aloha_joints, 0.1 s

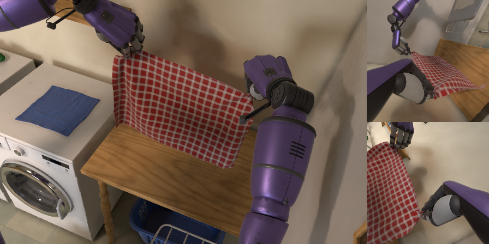R joints 118 67 -84 72 110 -54 -39, 929 -690 503, 54 1 -84, 68 58 45, 0, tips 23 71 217, 38 92 221, 8 87 217, -22 88 213, -48 92 191. L joints 120 -4 -82 43 109 -68 -60, 926 -164 502, 54 0 -84, 13 99 9, 0, tips 27 -66 219, 36 -91 221, 6 -90 220, -22 -88 212, -48 -92 191. Torso joints 381. Camera -43 -713 1222, 68 19 -70, 36 -93 9
[2.087, -0.062, -1.428, 0.747, 1.902, -1.194, -1.041, 0.00, 0.027, -0.066, 0.219, 0.036, -0.091, 0.221, 0.006, -0.090, 0.220, -0.022, -0.088, 0.212, -0.048, -0.092, 0.191, 2.051, 1.176, -1.472, 1.259, 1.921, -0.937, -0.679, 0.00, 0.023, 0.071, 0.217, 0.038, 0.092, 0.221, 0.008, 0.087, 0.217, -0.022, 0.088, 0.213, -0.048, 0.092, 0.191, 0.381]

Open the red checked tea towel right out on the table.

[2.104, -0.063, -1.434, 0.744, 1.892, -1.184, -1.059, 0.00, 0.029, -0.095, 0.209, 0.035, -0.073, 0.214, 0.007, -0.083, 0.216, -0.022, -0.088, 0.213, -0.048, -0.092, 0.191, 2.054, 1.176, -1.467, 1.263, 1.911, -0.906, -0.683, 0.00, 0.029, 0.094, 0.209, 0.035, 0.074, 0.214, 0.008, 0.084, 0.216, -0.022, 0.088, 0.213, -0.048, 0.093, 0.191, 0.379]
